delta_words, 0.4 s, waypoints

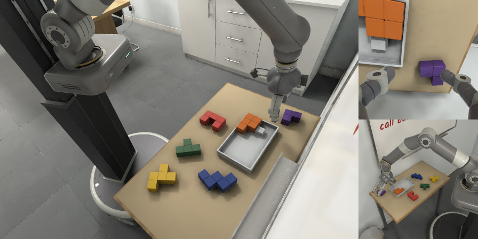R 295 554 524, 14 99 0, 56 -8 82, 74, tips 0 -50 175, 30 122 159, 0 47 178, -30 122 159. Base. Camera 646, -9 74 67, 99 12 0

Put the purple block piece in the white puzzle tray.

R right 51 down 15 away 11 tipnear 2 ccw 4 tipright 5 open 1t500500500i500502498m500500500r500502499 B500500500
